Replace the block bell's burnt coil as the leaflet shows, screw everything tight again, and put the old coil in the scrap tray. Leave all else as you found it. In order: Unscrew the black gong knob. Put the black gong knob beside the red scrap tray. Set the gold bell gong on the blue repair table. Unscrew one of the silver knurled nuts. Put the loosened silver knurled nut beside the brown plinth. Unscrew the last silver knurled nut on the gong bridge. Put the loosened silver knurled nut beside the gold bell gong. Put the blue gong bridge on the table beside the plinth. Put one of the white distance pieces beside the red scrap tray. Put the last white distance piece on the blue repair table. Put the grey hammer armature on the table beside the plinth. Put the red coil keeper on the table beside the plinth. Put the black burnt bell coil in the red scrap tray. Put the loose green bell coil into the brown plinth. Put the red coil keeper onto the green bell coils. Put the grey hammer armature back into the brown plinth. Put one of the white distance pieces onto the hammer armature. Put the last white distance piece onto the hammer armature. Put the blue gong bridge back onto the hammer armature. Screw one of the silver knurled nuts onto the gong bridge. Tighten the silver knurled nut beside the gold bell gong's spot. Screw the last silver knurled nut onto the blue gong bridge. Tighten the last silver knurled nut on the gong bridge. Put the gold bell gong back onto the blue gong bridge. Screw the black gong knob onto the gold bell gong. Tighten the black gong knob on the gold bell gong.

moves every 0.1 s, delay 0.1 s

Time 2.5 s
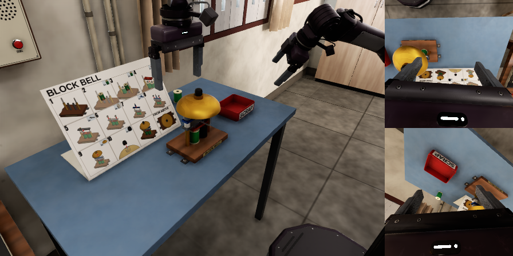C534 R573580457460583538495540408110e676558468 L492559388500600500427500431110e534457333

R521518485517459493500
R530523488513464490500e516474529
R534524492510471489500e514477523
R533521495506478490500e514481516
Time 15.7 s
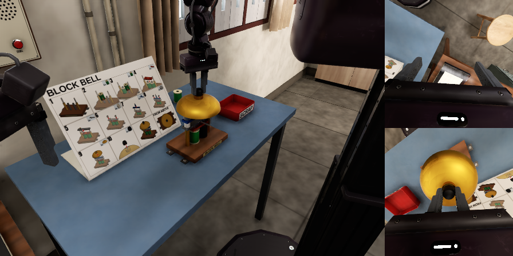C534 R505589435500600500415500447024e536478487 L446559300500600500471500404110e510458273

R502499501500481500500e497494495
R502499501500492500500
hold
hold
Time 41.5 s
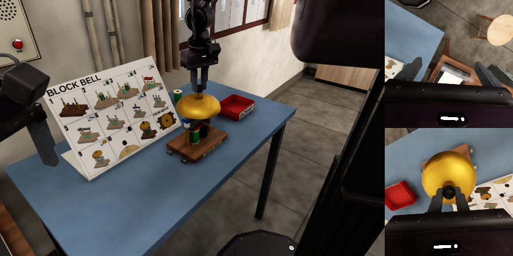C534 R505586434500600500416500446025e537476488 L446559300500600500471500404110e510458273

hold
R502489502500502500500
R504481504500504500500
R509485511500507500500
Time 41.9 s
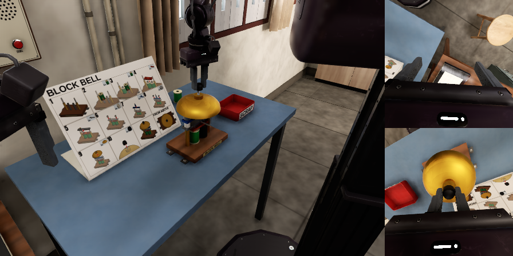C534 R505583435500600500414500448025e538476488 L446559300500600500471500404110e510458273

R516495521500510500500
R523508530500512500500e530513522
R528518535500514500500e538525527
R530524538500514500500e547532528
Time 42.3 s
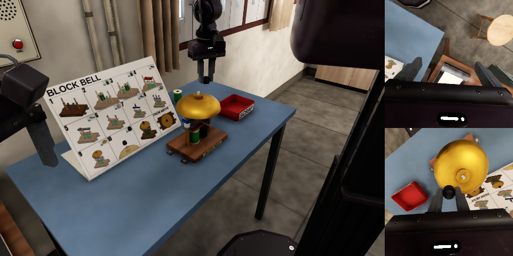C534 R513583445500600500407500462025e549476496 L446559300500600500471500404110e510458273

R531525538500514500500e550532522
R532524538500514500500e553524516
R531522539500514500500e552517511
R529523538501513500500e548515506
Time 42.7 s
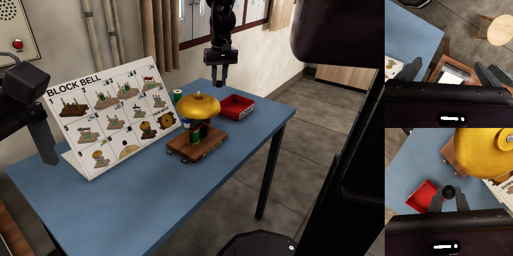C534 R526594462500600499401500483025e571489506 L446559300500600500471500404110e510458273

R527523538501513500500
R528523538500514500500
R530522538500514500500
R531523538500514501500
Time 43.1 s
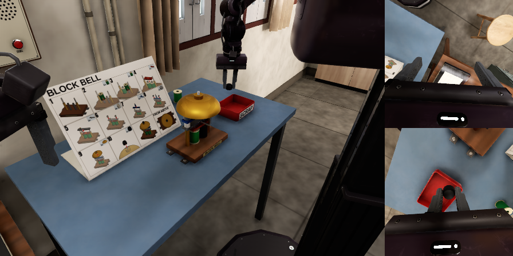C534 R538604479501600500400501504025e592494507 L446559300500600500471500404110e510458273

R531524538500514501500
R529524538501514500500
R527523538501514500500
R528524538500514500500
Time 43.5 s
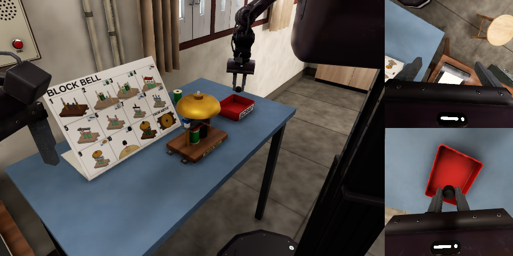C534 R551615496500600500403500526025e605495504 L446559300500600500471500404110e509458273

R530524538500514500500
R530524538500514500500
R530525537501513500500
R525526532501513501500
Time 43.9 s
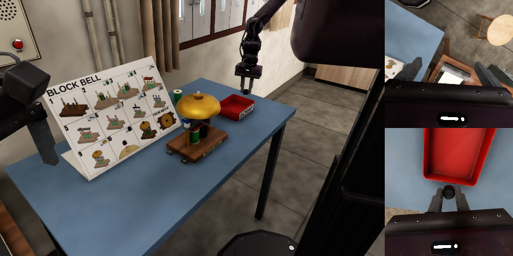C534 R564626513501600500411501546025e607495504 L446559300500600500471500404110e509458273

R519526524500512501500e481510503
R511521513500508500500e483512502
R504515504501504500500e488510501
R501510500
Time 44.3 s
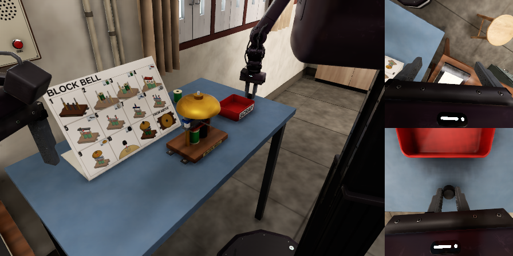C534 R571637522500600499419501558025e600499505 L446559301500600500471500404110e509458273

R501508499500500500518
R500504499
hold
hold
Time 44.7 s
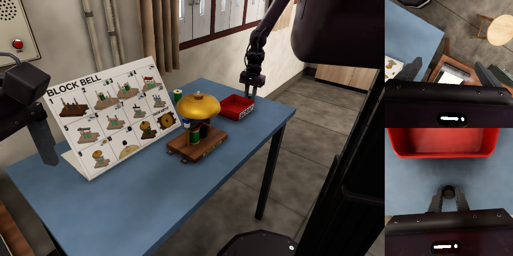C534 R570640522500600500419500559025e597501506 L446559300500600500471500404110e509458273

hold
hold
hold
hold
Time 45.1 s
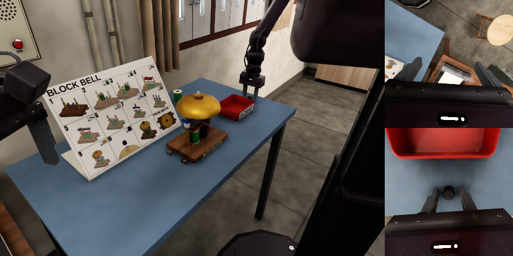C534 R570640522500600500419500559043e597501506 L446559301500600500471500404110e509458273

hold
hold
R500499499
R500499498
hold
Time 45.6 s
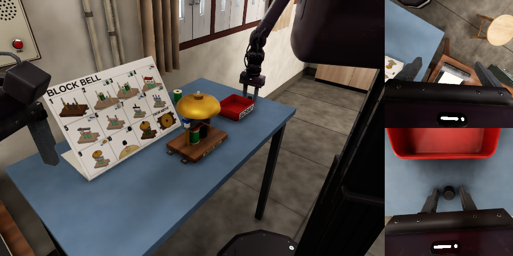C534 R570640522500600500419500559043e597501506 L446559300500600500471500404110e509458273

hold
hold
R501488499500509500506
R499475498500517500500
R495468493500512500500
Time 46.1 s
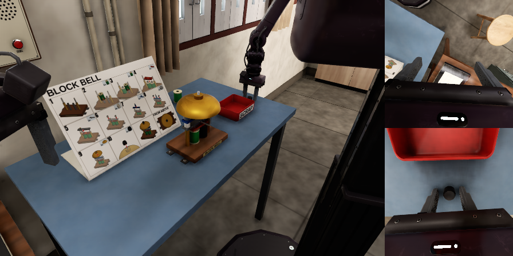C534 R570638522500600500422501563043e598500506 L446559301500600500471500404110e509458273

R490467484500503500500
R482470473500499500500
R474475464500498500500
R470478459500497500500
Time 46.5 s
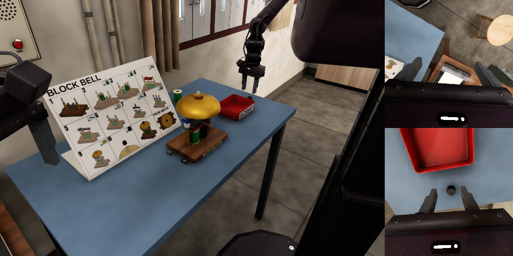C534 R566624515500600500429500570049e608494504 L446559300500600500471500404110e509458273

R469478459
R470478459500498500500
R471478458500498500500
R472478459500498500500
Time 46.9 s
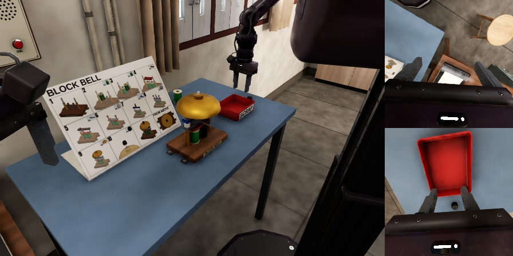C534 R552615497500600500427500568049e607494504 L446559300500600500471500404110e509458273

R473478460500498500500
R473478461500498500500
R472477462500498500500
R471477462499498500500e458504503
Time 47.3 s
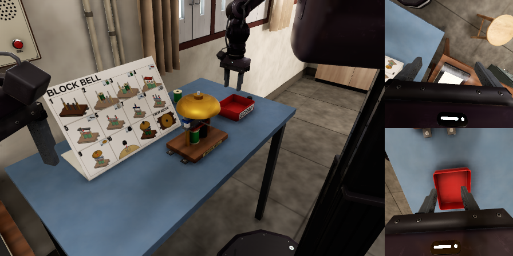C534 R539605480500600501425499566049e597497506 L446559300500600500471500404110e509458273

R470477461499498500500e453503501
R471476460500498500500e449504497
R473477458500498499500e447503495
R471477459500498500500e443495490
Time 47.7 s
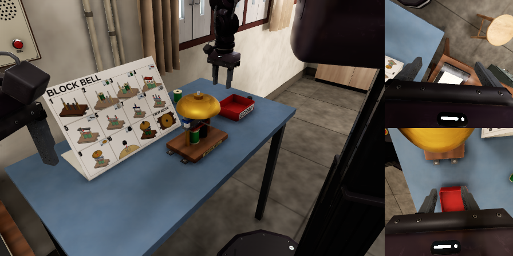C534 R526595462500600500423500563049e579498507 L446559300500600500471500404110e509458273

R469478459500498500500e440486485
R470478461500498500500e441476480
R472480464500498500500e448470476
R477489471500498500500e460477478
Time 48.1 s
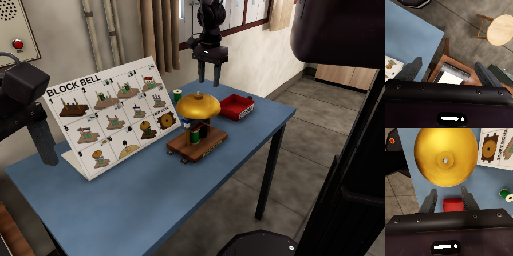C534 R513585445500600500421500561049e554492500 L446559300500600500471500404110e510457273

R485501479499498500500e472491481
R493512490
R499517498
R502512502
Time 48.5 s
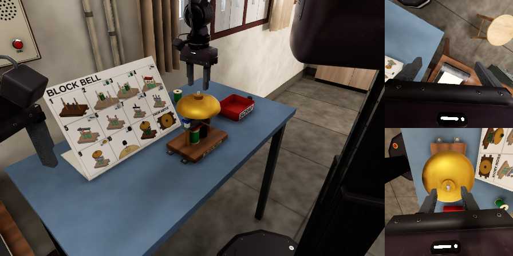C534 R505585435500600500419500559049e541487492 L446559300500600500471500404110e510458273

R502504501
hold
hold
R502506500
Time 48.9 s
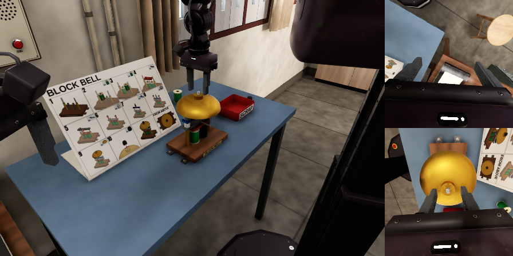C534 R505588435500600500419500559049e540489492 L446559300500600500471500404110e510458273

R502512500
R502512500
R502508500
R501504500
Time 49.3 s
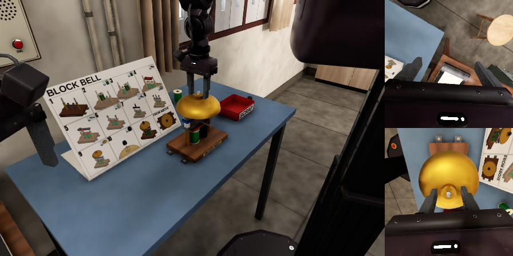C534 R505592434500600500419500559049e540491492 L446559300500600500471500404110e510458273

hold
hold
R502499501500500500473
hold
hold
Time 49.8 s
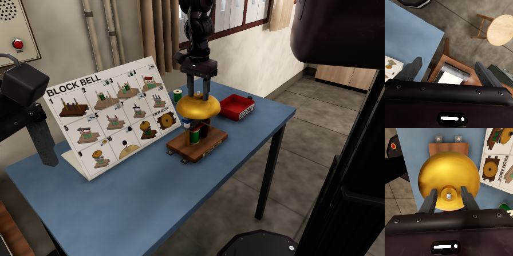C534 R505593434500600500419500559049e539492492 L446559300500600500471500404110e510458273

hold
hold
hold
hold
hold
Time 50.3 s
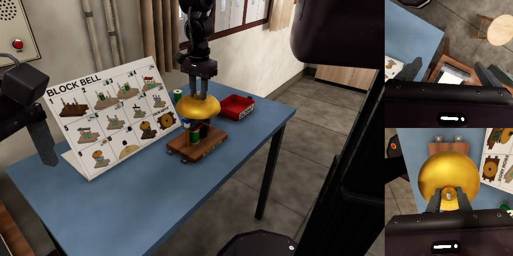C534 R505593434500600500419500559031e539492492 L446559300500600500471500404110e510458273

R501498500
R501491501
R501483501
R501480500
R501480500
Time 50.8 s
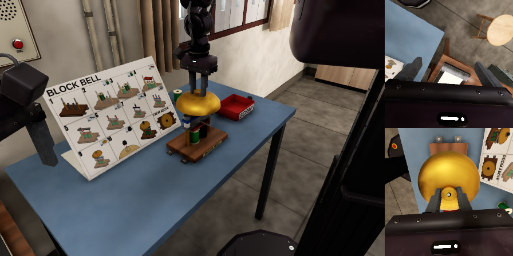C534 R505589435500600500419501559031e540490492 L446559300500600500471500404110e510458273

R501487500
hold
R502498501
hold
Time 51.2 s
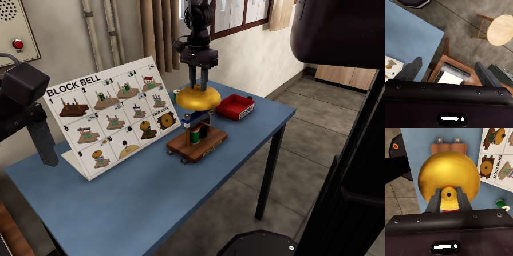C534 R505585434500600500419500559031e541488492 L446559300500600500471500404110e510458273

hold
hold
R502498501
R503499501
hold
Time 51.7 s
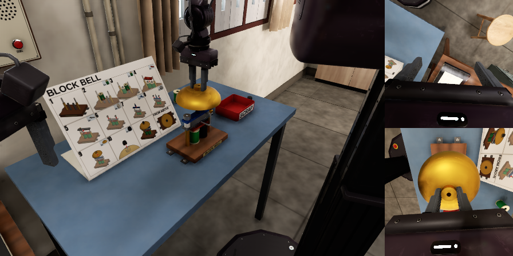C534 R505585435500600500419500559031e541488493 L446559300500600500471500404110e510458273

hold
hold
R502481504500509500500e503488500
R503466509500519500500e510479504
R503464520500526501500e521483511
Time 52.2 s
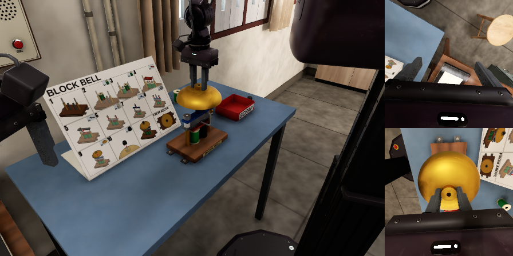C534 R505583435501600500423501563031e542486493 L446559300500600500471500404110e510458273

R505473533500531500500e530492517
R507488544500531500500e535501518
R508502550500529500500e537506517
R509512552500527500500e535509513
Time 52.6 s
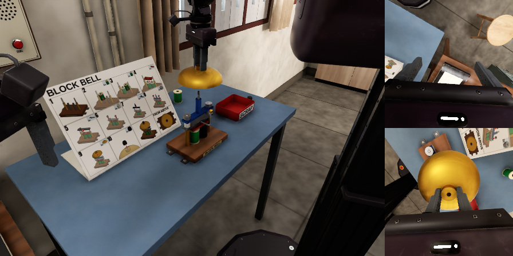C534 R507572448500600500457500590031e555482500 L446559300500600500471500404110e510457273

R507515551501524500500
R507516550501523500500
R507517549500523500500
R507517549500522500500
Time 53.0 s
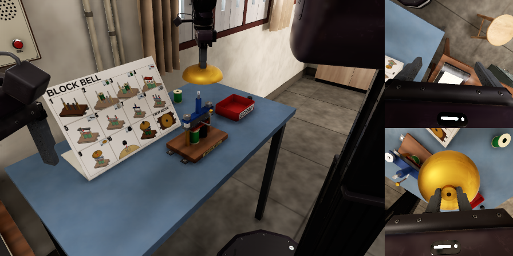C534 R510579471500600500494500600030e570487505 L446559300500600500471500404110e510458273

R507517550501522500500
R505517550501522501500
R504517549500523500500e504503500
R504519548500523500500e498503500
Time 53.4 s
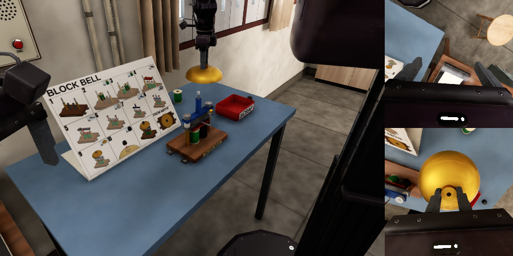C534 R512588493500600500529500596030e579491507 L446559300500600500471500404110e510458273

R503521547501524500500e493505499
R505527542501525500500
R504532536501526501500
R504538530501527500500
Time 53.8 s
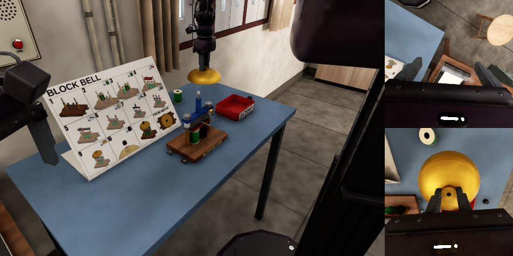C534 R513599514500600499562500579030e578493507 L446559301500600500471500404110e510458273

R503542523500526500500
R502544515500524500500
R502542508501522500500
R501531502501515500500
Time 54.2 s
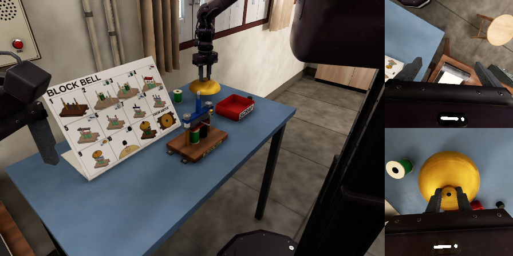C534 R514618526500600499588500548030e569502505 L446559301500600500471500404110e510458273

R500519499500508500500
R499511498500503501500
R501509497500501501519
R501505497500500500500
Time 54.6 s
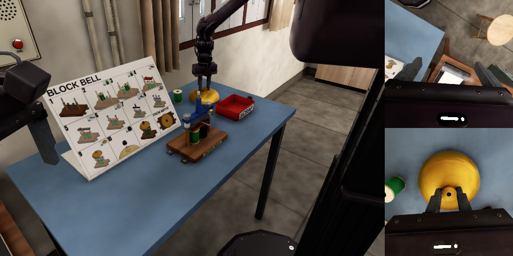C534 R514630527500600500594500534030e564509502 L446559301500600500471500404110e510458273

R500500498
hold
hold
hold
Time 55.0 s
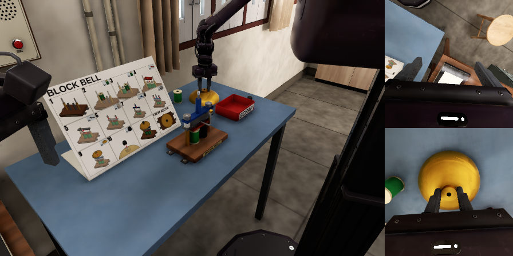C534 R514631527500600500594500534040e564510502 L446559300500600500471500404110e510458273

hold
hold
hold
hold
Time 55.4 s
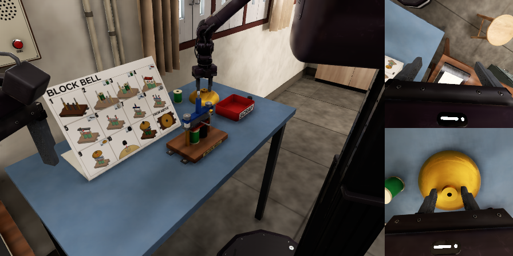C534 R514631526500600500594500534049e564510502 L446559300500600500471500404110e510458273

hold
R500499499
hold
hold
hold
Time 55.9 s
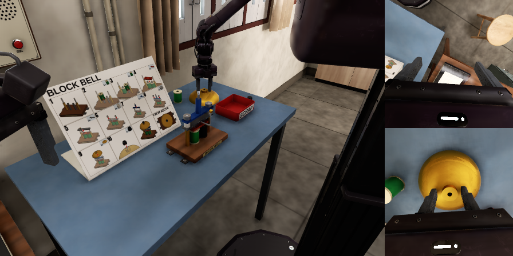C534 R514631526500600500594500534049e563510502 L446559300500600500471500404110e510458273

R501484499500503500494
R501468498500507500500
R499457494500514500500e514477508
R499452488500522500500
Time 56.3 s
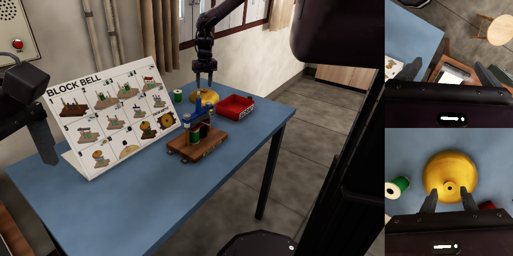C534 R514622526500600500596500526043e567506503 L446559301500600500471500404110e510458273

R497451480500526500500
R495455472500528500500
R493463463500528499500
R493472455500527499500
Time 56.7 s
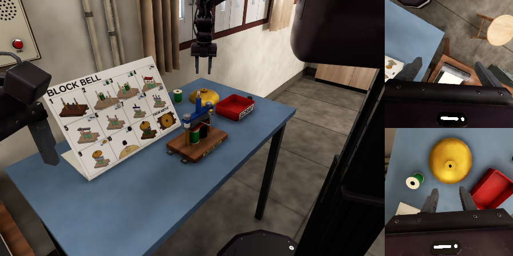C534 R512602516499600500599501487043e576498506 L446559300500600500471500404110e510458273

R492480451500526500500
R492486449499524500500
R492488448499523500500e483499498
R491488447499523500500e479499497
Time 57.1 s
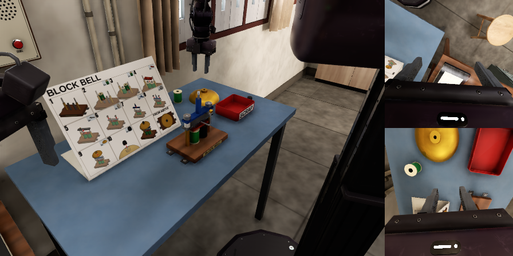C534 R508594495500600500587501451043e577497506 L446559300500600500471500404110e510458273

R492489447499522499500e476500496
R494490447500522499500
R494489448500522500500
R494490447499523500500e467496490
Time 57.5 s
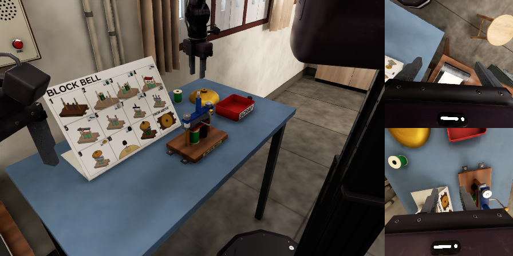C534 R504589471500600501566500425043e567497505 L446559300500600500471500404110e510458273

R493490448499523500500e460486486
R491490448500522500500e455480482
R491491447500523500500e455481476 Le498500503
R492494448500525500500e457490473
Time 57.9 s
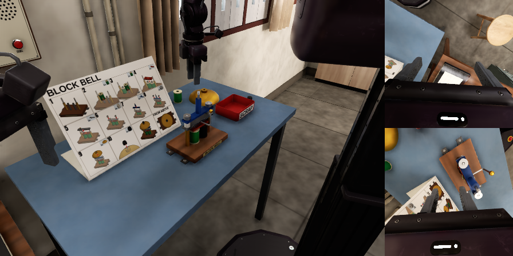C534 R500585448500600500537501407043e551492499 L446559300500600500471500404110e509457273

R492504450499528500500e461504471
R493515454499530500500
R495528467500529500500
R497536481500526500500
